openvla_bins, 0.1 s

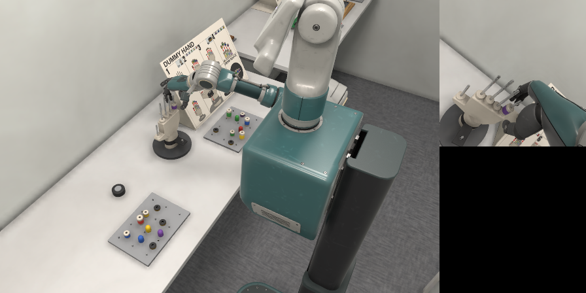R -154 -154 1354, -13 56 82, -84 -50 21, 42, tips 15 22 124, 21 80 127, 4 77 126, -16 134 108, -36 120 89. Base. Camera 1809, 0 -70 -71

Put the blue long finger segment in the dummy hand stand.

128 123 123 128 128 128 111 128 128 128 128 128 128 128 128 128 128 128 128 128 128 128 128 128 128
